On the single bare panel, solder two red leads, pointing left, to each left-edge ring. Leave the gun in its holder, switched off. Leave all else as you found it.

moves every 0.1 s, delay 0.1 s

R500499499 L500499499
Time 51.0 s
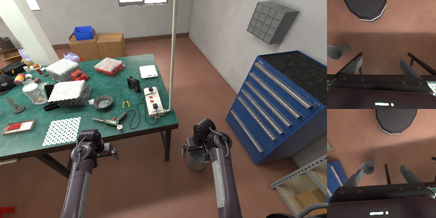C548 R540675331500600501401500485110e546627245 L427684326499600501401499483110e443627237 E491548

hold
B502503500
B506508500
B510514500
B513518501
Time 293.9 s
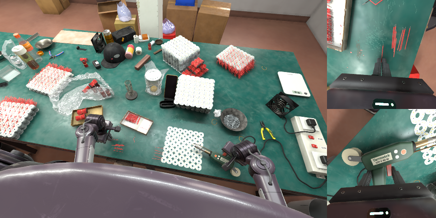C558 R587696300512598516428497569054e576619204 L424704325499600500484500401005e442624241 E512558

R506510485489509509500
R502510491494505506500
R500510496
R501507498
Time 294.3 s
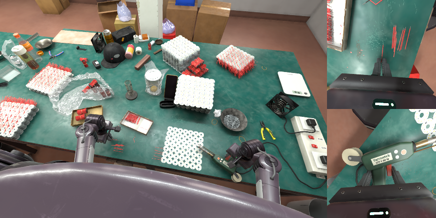C558 R590702294500600501437499577054e564623212 L424704325499600500484500401005e442624240 E512558

R501507499500501500514
R501507499500501501513
hold
hold
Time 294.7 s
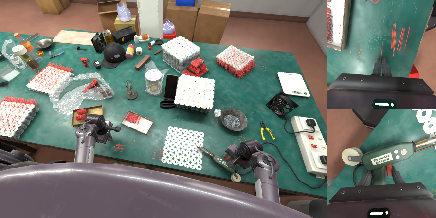C558 R591703294502600501437501578054e567623213 L425704325499600500484500401005e442624241 E512558

hold
hold
hold
hold
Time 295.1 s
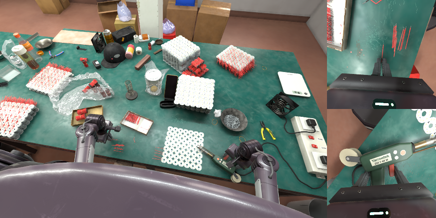C558 R590704294501600500437500578067e566623213 L424704325499600500484500401005e442624241 E512558

hold
hold
R503502498500500500466
hold
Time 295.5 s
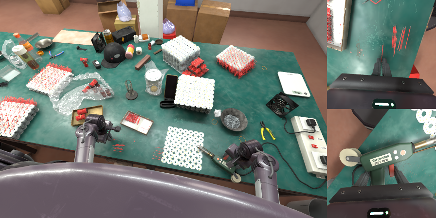C558 R590704294500600500437500578067e566623213 L424704325499600500484500401005e442624241 E512558

hold
hold
hold
hold
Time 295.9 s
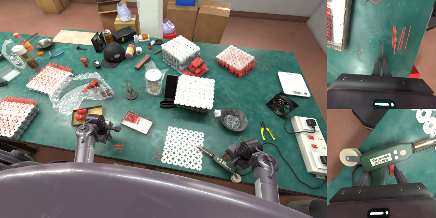C558 R590704294500600500437500578067e566623214 L424704325499600500484500401005e442624241 E512558

hold
R500501501502499500500
hold
hold
